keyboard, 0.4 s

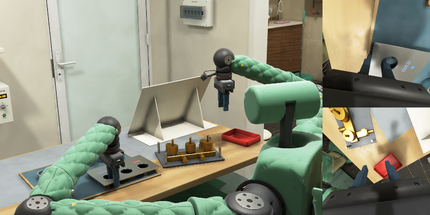R 251 548 1803, 0 100 0, -23 0 97, 50. L -195 712 1446, 3 100 6, -56 -4 82, 27. Camera 737, -1 29 96, 100 3 0

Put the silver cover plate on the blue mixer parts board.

L> f1 k1 e1 z20
